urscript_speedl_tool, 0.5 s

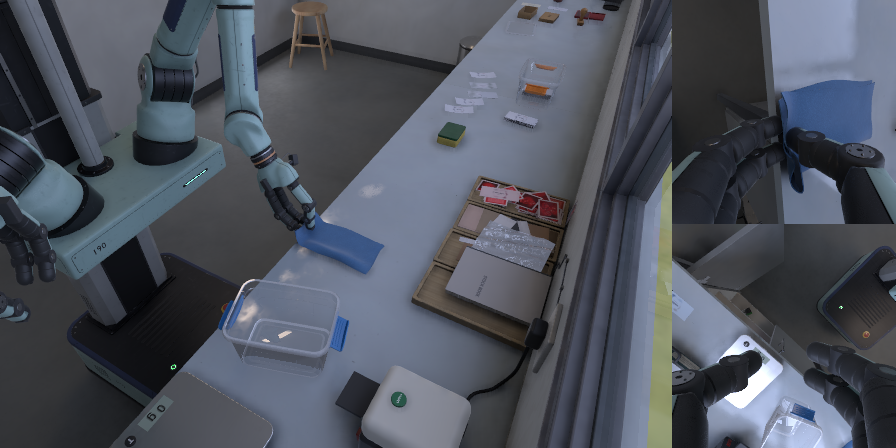R -429 479 395, 0 100 0, -18 0 98, 44, tips 0 -34 176, 15 32 178, -15 32 178. L -82 749 831, 46 85 -26, 74 -53 -42, 0, tips 0 13 178, 15 -9 180, -15 -9 179. Camera 773, 0 67 74, 100 0 0

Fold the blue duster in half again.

speedl(in_tool([0.000, 0.000, 0.000, 0.00, 0.00, 0.00]), a=5) # right
rq_move(180) # right
set_thumb([0.000, 0.000, 0.000]) # right
set_index([0.000, 0.000, 0.000]) # right
set_middle([0.000, 0.000, 0.000]) # right
speedl(in_tool([-0.001, 0.038, -0.013, 0.27, 0.00, 0.01]), a=5) # left
rq_move(255) # left
set_thumb([0.000, -0.020, -0.007]) # left
set_index([0.000, 0.009, -0.004]) # left
set_middle([0.000, 0.000, -0.003]) # left
